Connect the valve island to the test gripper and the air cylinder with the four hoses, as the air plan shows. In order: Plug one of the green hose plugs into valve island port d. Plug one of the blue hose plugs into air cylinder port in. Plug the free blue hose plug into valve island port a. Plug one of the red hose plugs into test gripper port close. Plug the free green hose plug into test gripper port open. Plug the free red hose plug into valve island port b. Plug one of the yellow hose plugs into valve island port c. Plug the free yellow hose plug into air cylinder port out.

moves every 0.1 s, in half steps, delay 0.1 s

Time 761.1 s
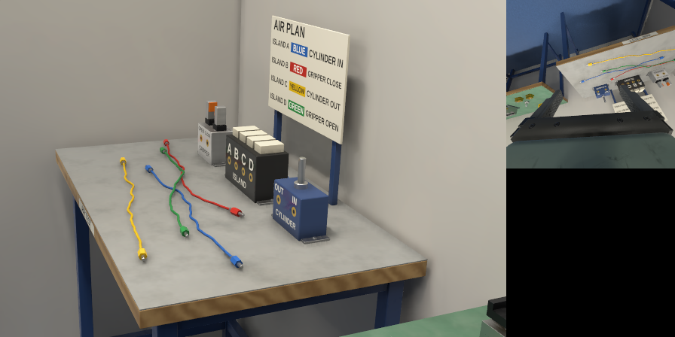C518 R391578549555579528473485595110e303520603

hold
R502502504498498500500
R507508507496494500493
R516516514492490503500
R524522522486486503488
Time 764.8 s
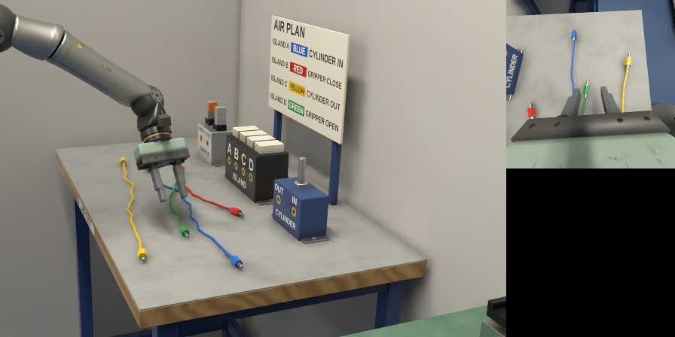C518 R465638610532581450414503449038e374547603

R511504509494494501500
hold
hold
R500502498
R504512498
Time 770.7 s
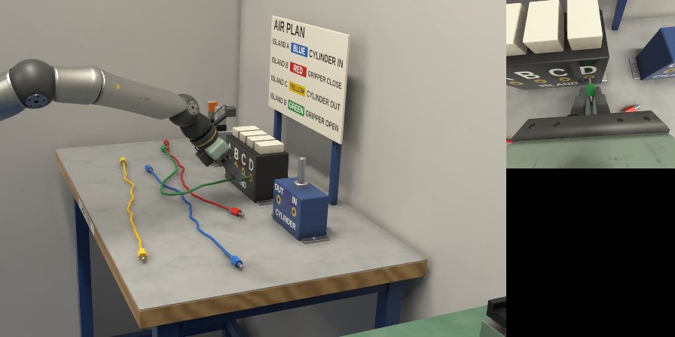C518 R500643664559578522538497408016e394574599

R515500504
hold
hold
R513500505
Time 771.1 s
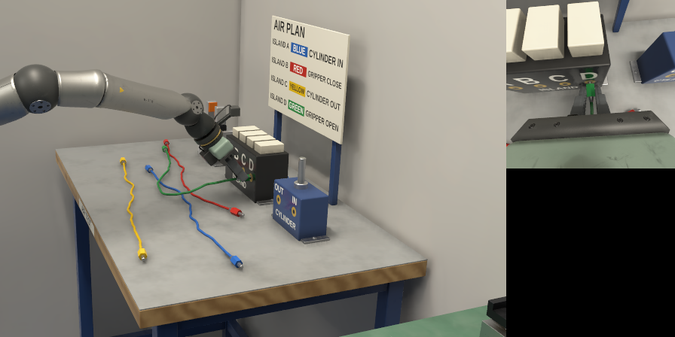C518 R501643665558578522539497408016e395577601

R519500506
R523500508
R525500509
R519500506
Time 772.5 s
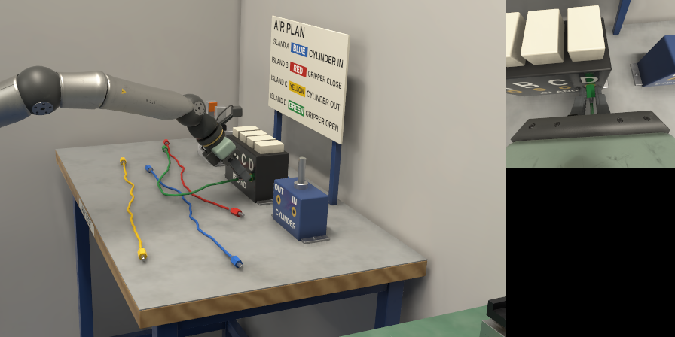C518 R503643665559578522539497408016e396577602

R496498498500500500514
hold
hold
R500502498
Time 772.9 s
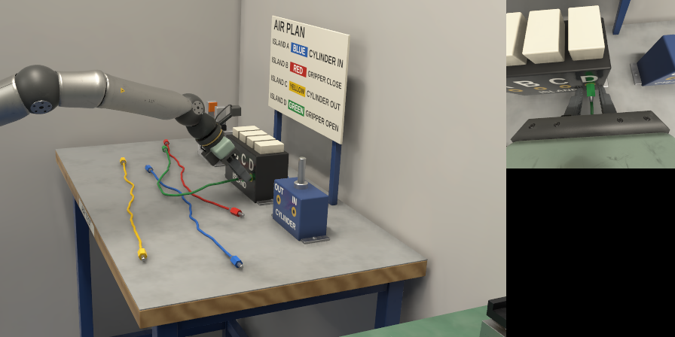C518 R502643665559578522539497408030e395577601

hold
hold
hold
R496494498
R489484495500502500500e495486490
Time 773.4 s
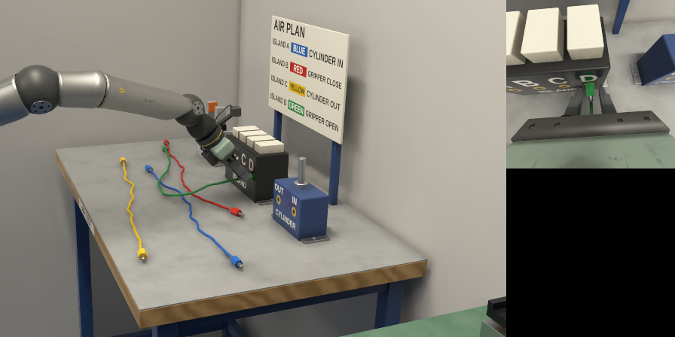C518 R502643665559578522539497408030e395577601

R481470490500508500500e487470487
R474462485500514500500e477454492
R471458471500520500500e469442495
R475460452500526500500
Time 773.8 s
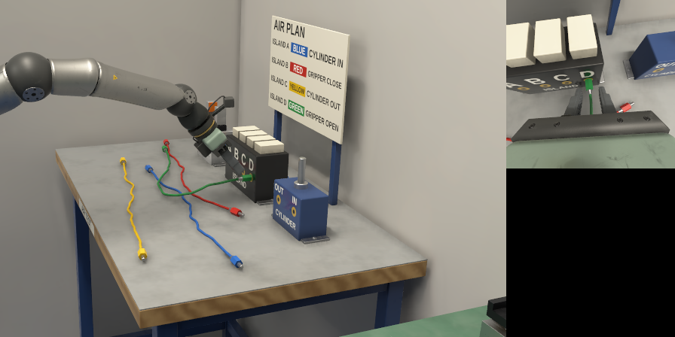C518 R498636662561577518531497405030e392570599

R483470435500530500500
R492484422500534498503
R499496414500536498500
R502502409500536500500
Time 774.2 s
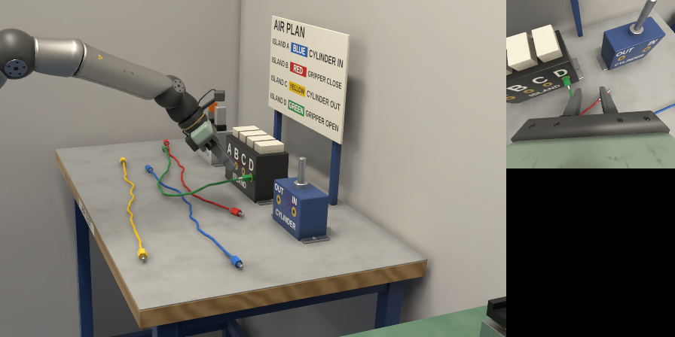C518 R495630647564577503507498400033e385559598

R506504403500536500500e491490487
R504504403500536498500e494494485
R504504403500536498500
R504504405500536500503
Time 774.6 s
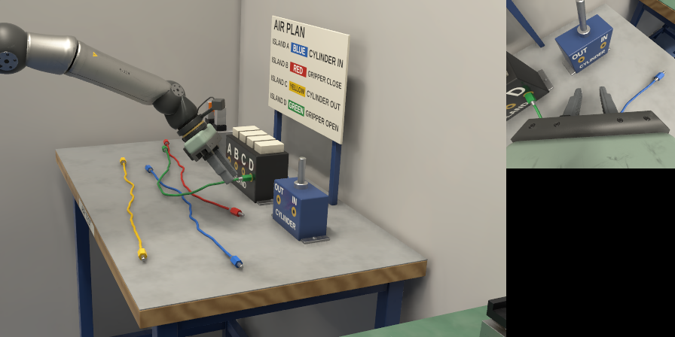C518 R495631625563576485480498402033e383556596

R502506403500536500500
R502506405500536498500
R502506405500534498500
R502512407500534500500
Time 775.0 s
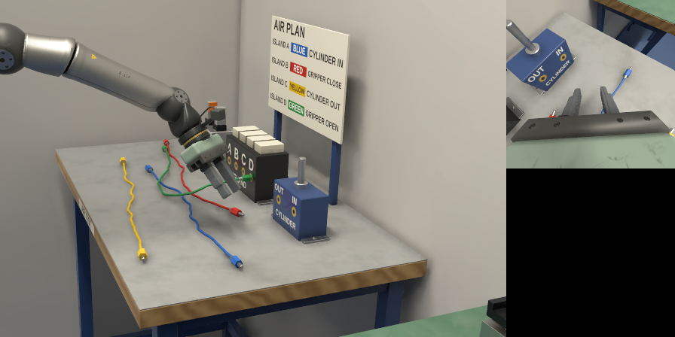C518 R496632604558576469454499411036e383555594

R500518407500536500500e514520484
R501522413500536498500e516524484
R500524422500532498500e517526488
R501520438500524498500
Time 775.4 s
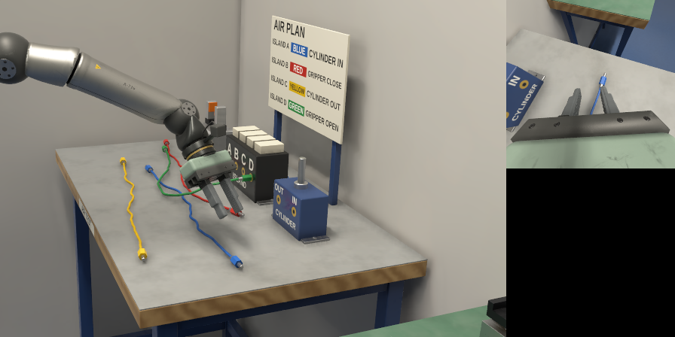C518 R496636584548575455432500427036e385559591

R499516456500518500500
R499510472500512500500
R501506488
R500502496
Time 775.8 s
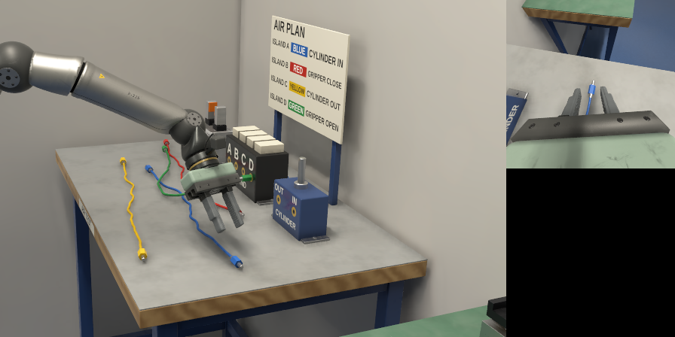C518 R496640575542575450423500436036e388564589

hold
hold
R504512498
R505526493
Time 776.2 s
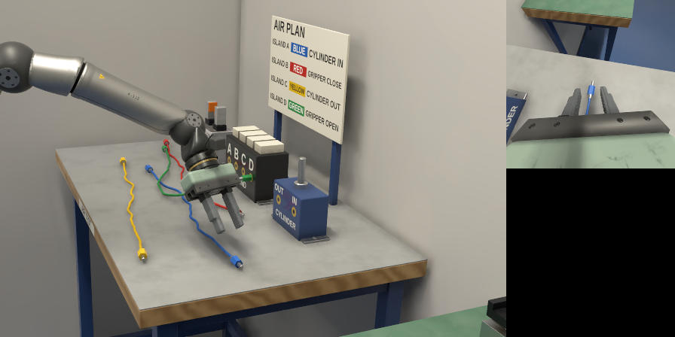C518 R496640575542575450423500436036e388564589

R509544489498498500500
R511554487
R511554489500498500500
R507544489
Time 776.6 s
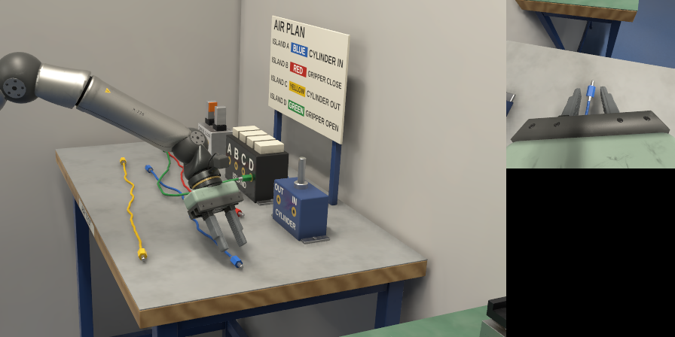C518 R498650572543575449424499435036e391569589

R505528493
R502516498
R500506500
hold
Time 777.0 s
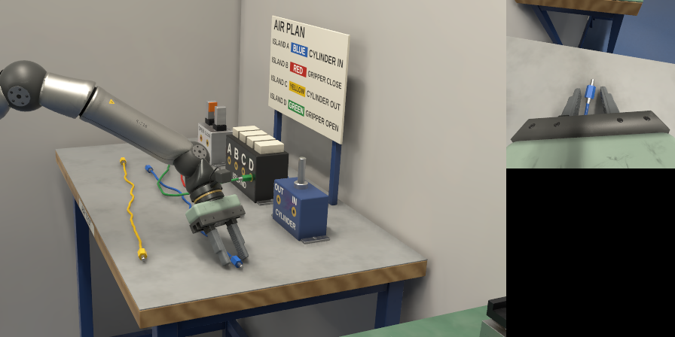C518 R499656571543575450424500435036e393573589

hold
R500500500500500500464
hold
hold
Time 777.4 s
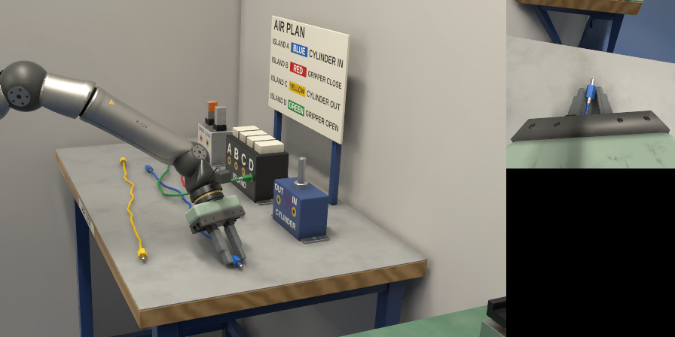C518 R499656571543575450424500435015e393573589

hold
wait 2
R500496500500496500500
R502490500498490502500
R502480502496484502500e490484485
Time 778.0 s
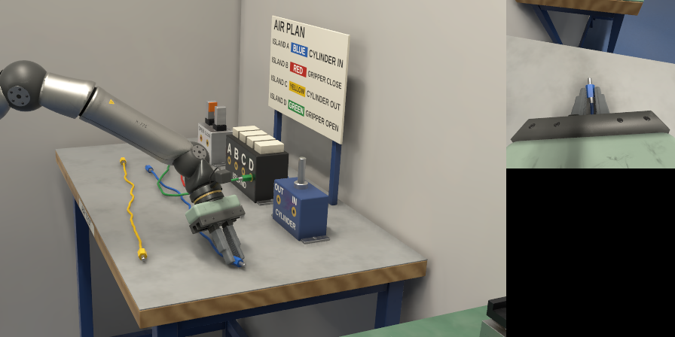C518 R499656571544575450425500434014e393572589

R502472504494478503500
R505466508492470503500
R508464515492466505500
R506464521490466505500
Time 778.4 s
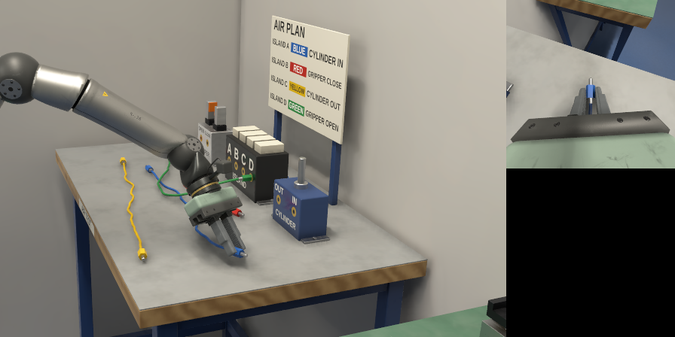C518 R500650572550574455438495422017e390567586

R509466525490464505500
R509470531492464505500
R510474533492466505500
R510480537490466505500
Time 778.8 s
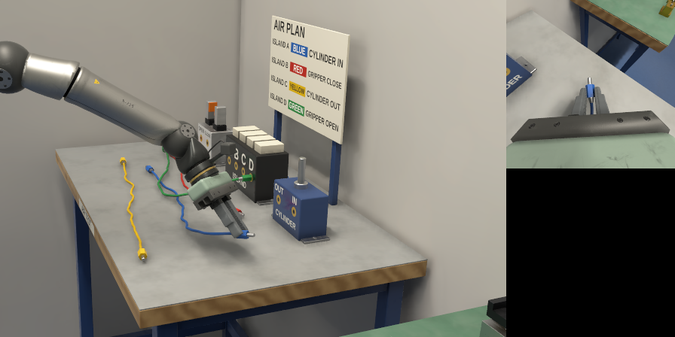C518 R502642578558573465461487409014e386562583

R512484539490464503500
R512490541492464503500
R511496543492464505500e502508482
R513504543490466505500e506516481
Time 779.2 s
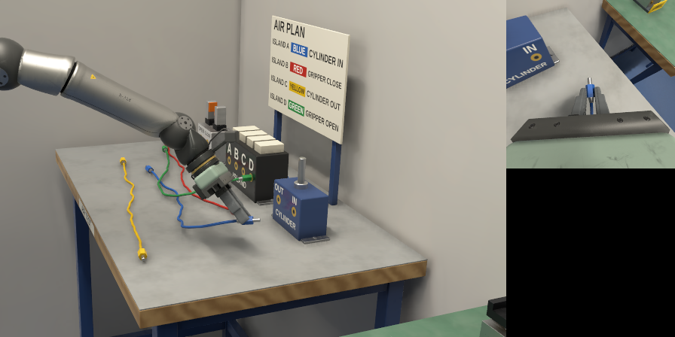C518 R504639585563573475484480403014e385561582

R516510540492466505500
R518514540492464505500
R518516536492464505500
R516516533492470503500
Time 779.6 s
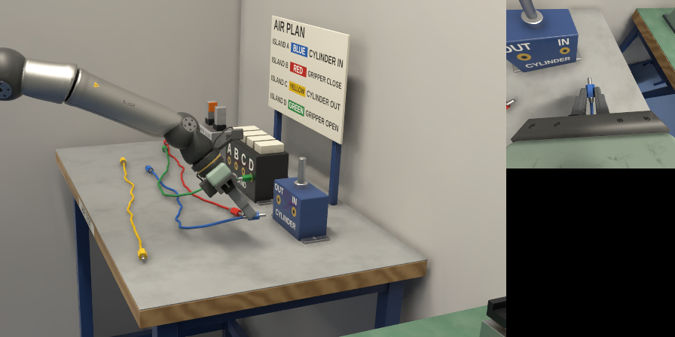C518 R508641596566575489515473405014e388566578

R515514525494476503500
R510510519496480502500
R505508512496488500500
R503504506498494500500
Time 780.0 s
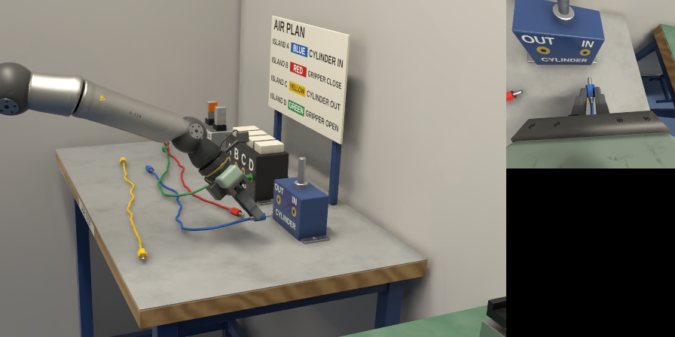C518 R511644602565576498534469411014e390572575

hold
hold
hold
R511500505494500499500
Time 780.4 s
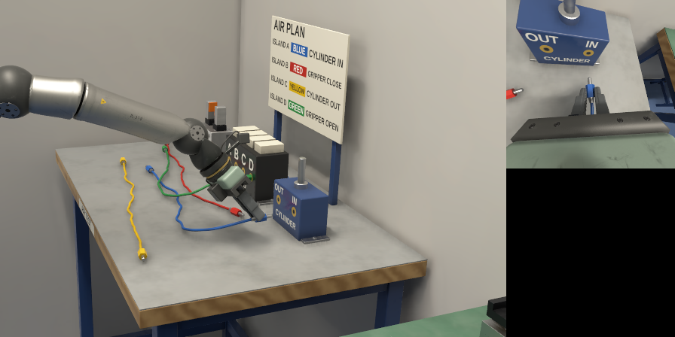C518 R511644602565576500536468412014e391573575

R523498510486502498500
R536496516480502498500
R544494515477502496500
R542496516483502496500
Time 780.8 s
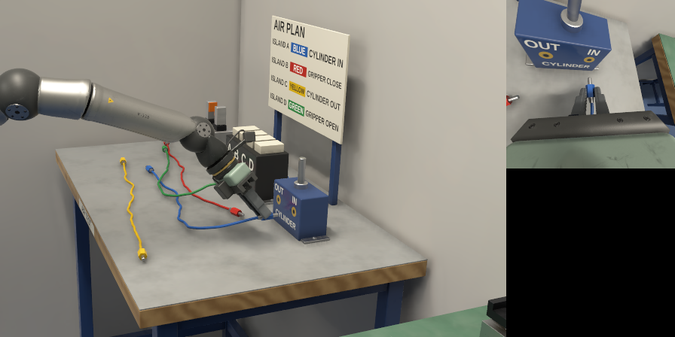C518 R516644604566575492535460415014e394576582

R534498516492502497500
R527500509496502498500
R521500508
R515500506
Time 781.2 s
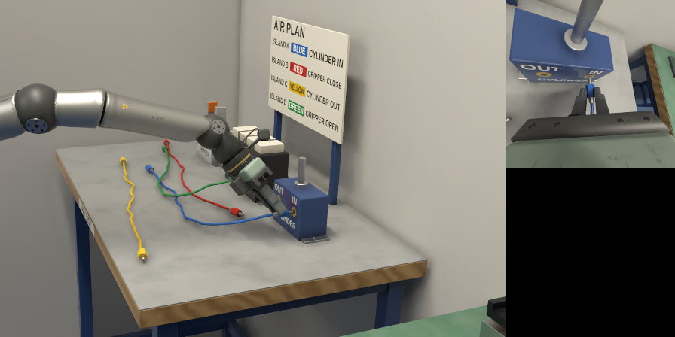C518 R524643607567573485533453419014e399585592

R515502504
hold
hold
R511500505
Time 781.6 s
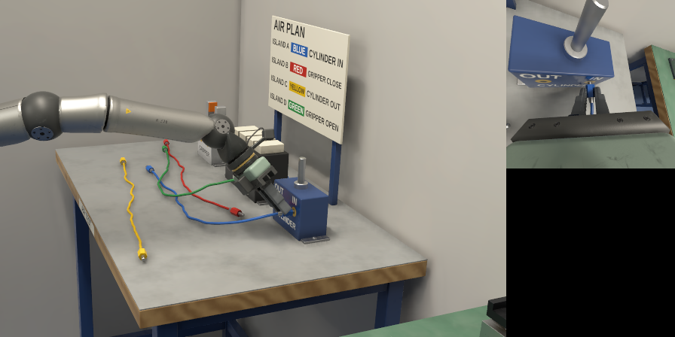C518 R526643608567573485533452419014e400589594

R517500508
R523500510
R525502509
hold
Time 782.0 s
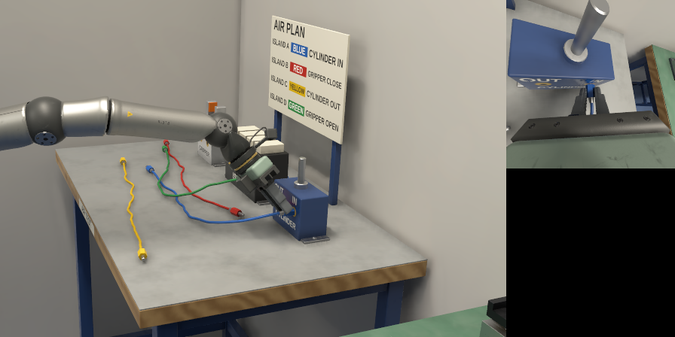C518 R527643609566574484534453419015e401593597

hold
hold
R506500503
R498500498
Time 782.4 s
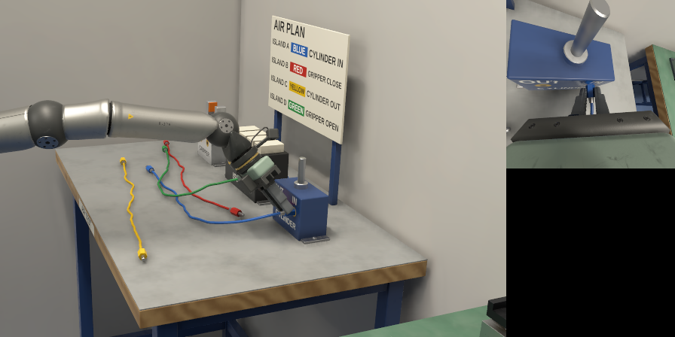C518 R527643609565574484534453419014e401595598

R496500498
R496500498
hold
hold
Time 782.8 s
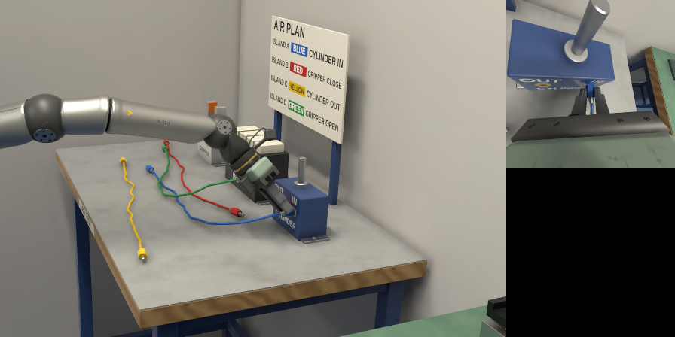C518 R527643609567572485533452419014e400590595

R496500498500500500516
hold
hold
hold
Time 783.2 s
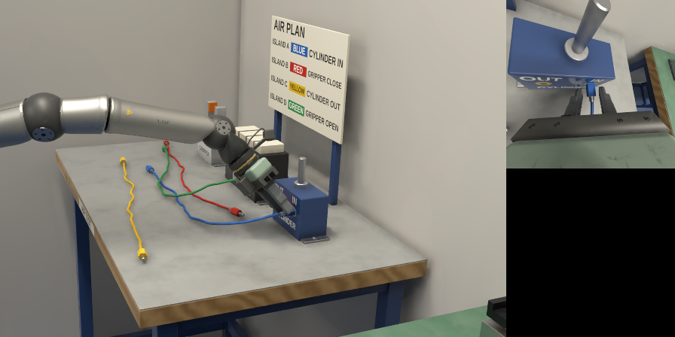C518 R526643609567572485533452419030e400589595

hold
hold
R494494503
R487484505500498502500
R473470509500494504500
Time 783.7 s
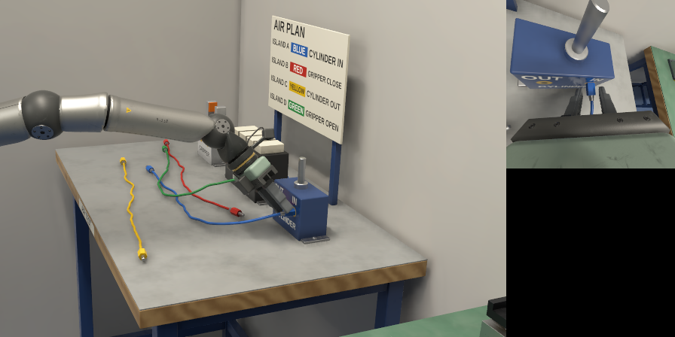C518 R525642609567572485533452419030e400588594

R461462514502488504500e478442460
R449460530505480506500
R442464544507476507500
R437474565507472509500
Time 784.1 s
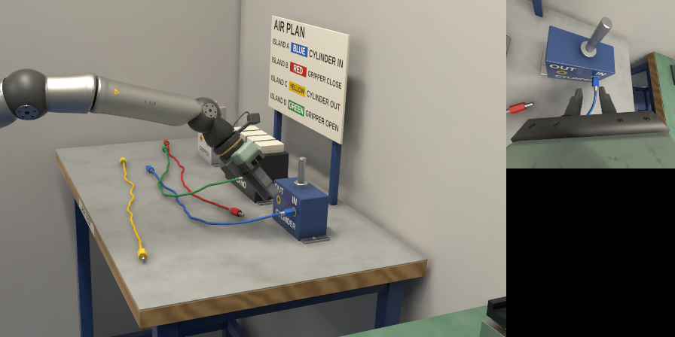C518 R516634614566575494544455422030e395576587

R434488577507468511500
R433498586509466511500
R433502590509466511503e489490477
R433502592507466511500e496498480
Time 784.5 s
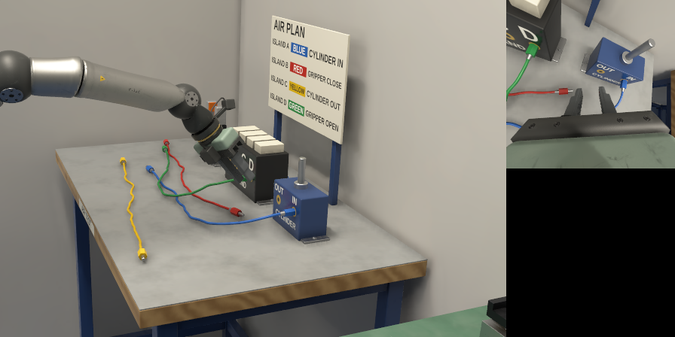C518 R503632628560579511562462431030e389567581

R433504592507466511500
R431502590509468511500
R431504590509468513500
R431502590509466513500
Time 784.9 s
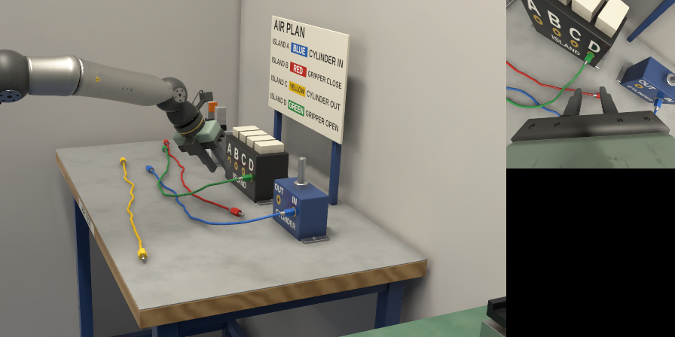C518 R486632651547583531582473449033e388566578

R431504590507466511500e512524499
R431502588507468509500
R431502588509468511503
R429500586509468511500
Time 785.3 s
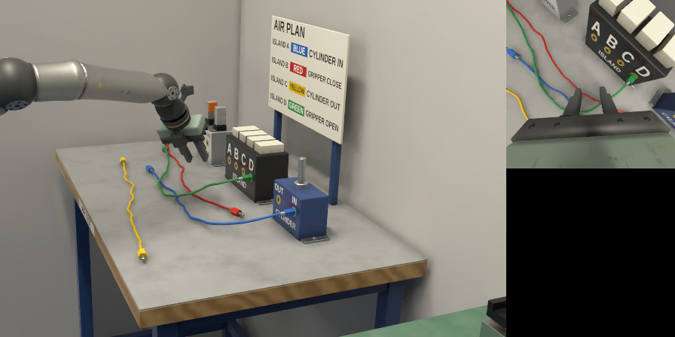C518 R473633668533584544593481468033e390570579

R431502586507468511500
R431504586507466511500e523538526
R431508584509468511500e525544527
R432512582509468511500e522542534
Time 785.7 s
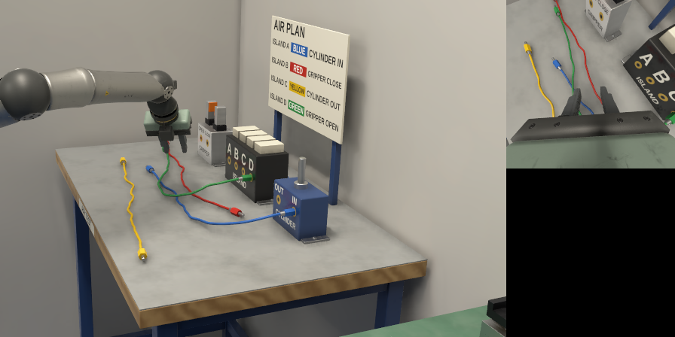C518 R455633690510582556599492494036e394576584

R434518579507468509500e521542542
R441524571507472509500e518544540
R452522557507478507500e514538535
R466516540505484506500e509528527
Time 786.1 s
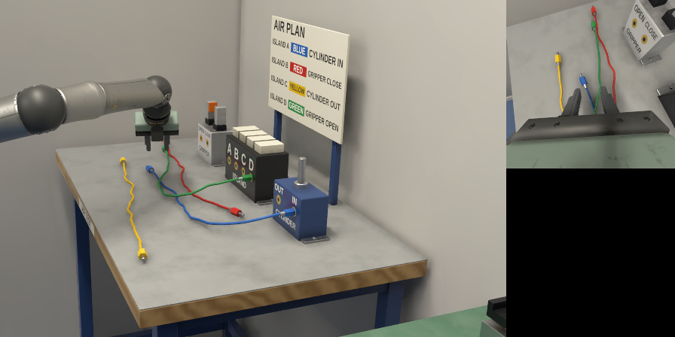C518 R441638706491579561599499516036e399585592

R478512524502488504500
R489506511
hold
hold
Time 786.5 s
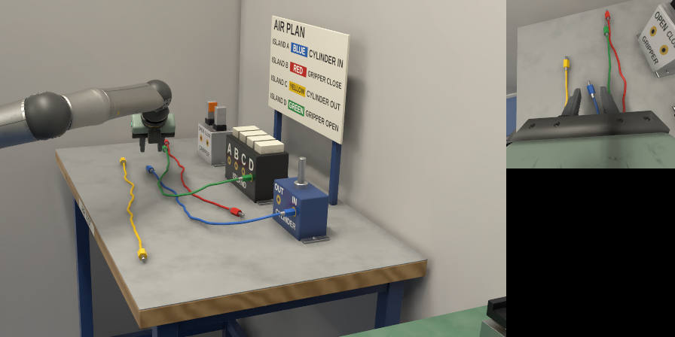C518 R437640711485578561597500523036e400590597

hold
R498512504
R499528508500502500500
R497546512500504500500
R496554515500504500500
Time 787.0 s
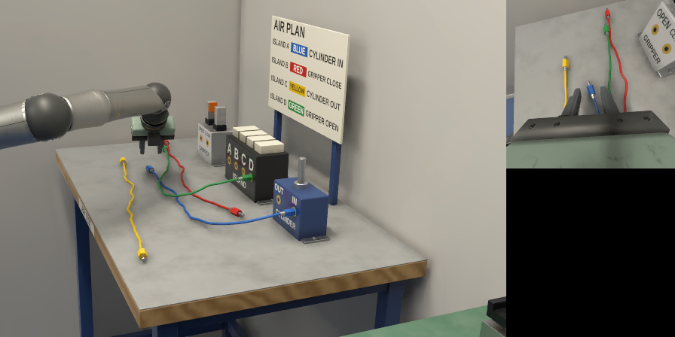C518 R437643712486578561597500523036e400591597

R496552515
R499544510500502500500
R501528506
R498518504
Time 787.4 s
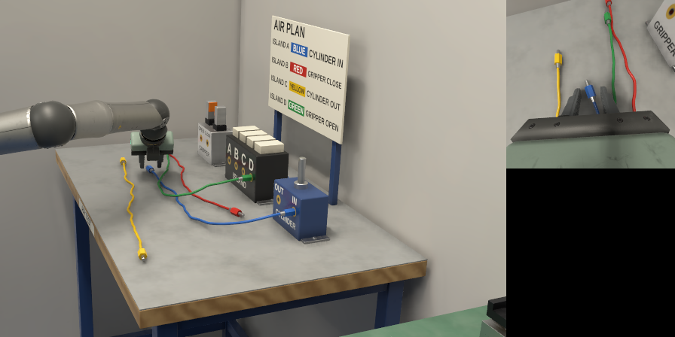C518 R436653714487578561598500521036e401595599

hold
hold
R500500500500500500464
R500500500
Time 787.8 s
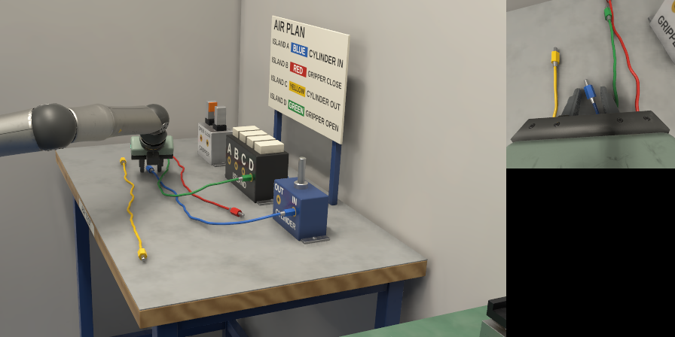C518 R436656715487578561598500520036e402596600

hold
hold
hold
hold
